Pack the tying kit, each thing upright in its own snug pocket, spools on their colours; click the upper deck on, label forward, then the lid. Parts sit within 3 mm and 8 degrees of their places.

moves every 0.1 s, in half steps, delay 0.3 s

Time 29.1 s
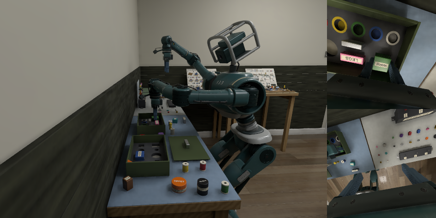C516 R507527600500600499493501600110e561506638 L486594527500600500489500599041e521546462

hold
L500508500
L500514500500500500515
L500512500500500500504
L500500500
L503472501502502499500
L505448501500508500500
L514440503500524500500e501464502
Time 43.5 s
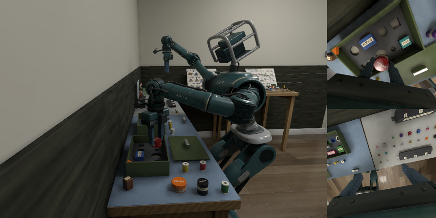C516 R507527600500600499493501600110e561506638 L493584418500600500565500576038e562545396

L500518500
L500514500
L500512500
hold
hold
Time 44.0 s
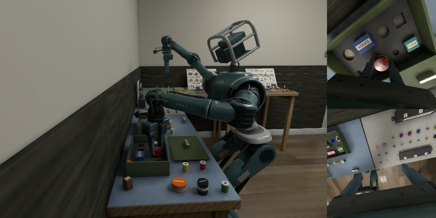C516 R507527600500600499493501600110e561506638 L493594418500600500565500576038e563548396

hold
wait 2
L500508500
L500514500500498500514
L500510500500498500508e499494498
L500502500500500500500
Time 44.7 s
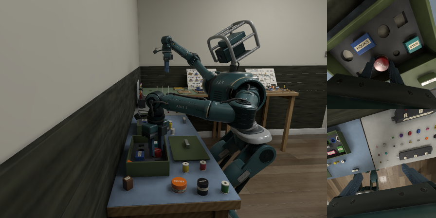C516 R507527600500600499493501600110e561506638 L493595418500600500565500576038e563548396

hold
L500496500
L500472500
L501446495
L513436471
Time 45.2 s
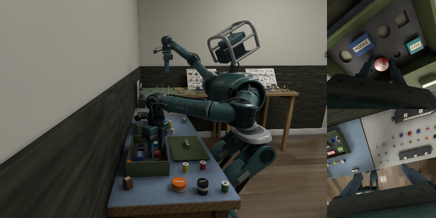C516 R507527600500600499493501600110e561506638 L493597418500600500565500576046e564548396

L527444441500502500514
L540470412500504500500
L546496395
L548516386499502498500
L549526388499504498500
